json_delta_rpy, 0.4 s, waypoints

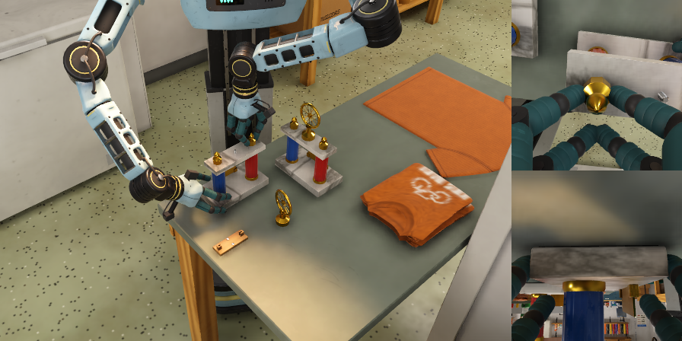R 351 -125 31, -41 67 -62, -85 -53 0, 92, tips 19 -52 131, 19 56 130, -19 44 132, -19 -44 132. L 280 -27 155, 0 0 -100, 62 -78 0, 15, tips 18 15 130, 19 -15 130, -19 -5 131, -19 5 131. Base. Camera 1320 -154 985, -73 11 -67, 15 99 0

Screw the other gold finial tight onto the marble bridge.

{"right": {"position": {"x": -0.3, "y": 0.3, "z": 0.0}, "grip": 0.67, "thumb": {"thumb_x": 0.0, "thumb_y": 15.3, "thumb_z": 0.4}, "index": {"index_x": 0.0, "index_y": -26.6, "index_z": 0.4}, "middle": {"middle_x": 0.0, "middle_y": -13.7, "middle_z": -0.6}, "ring": {"ring_x": 0.0, "ring_y": 13.7, "ring_z": -0.7}}, "left": {"position": {"x": -3.8, "y": 6.0, "z": 0.5}, "rotation": {"roll": 0.0, "pitch": -0.2, "yaw": -21.3}, "grip": 0.01, "thumb": {"thumb_x": -0.1, "thumb_y": -17.6, "thumb_z": -8.1}, "index": {"index_x": 0.0, "index_y": 28.9, "index_z": -16.1}, "middle": {"middle_x": 0.0, "middle_y": 29.6, "middle_z": -20.9}, "ring": {"ring_x": 0.0, "ring_y": -28.7, "ring_z": -19.9}}, "base": {"forward": -0.2, "left": 0.0, "turn_left": 0.0}}
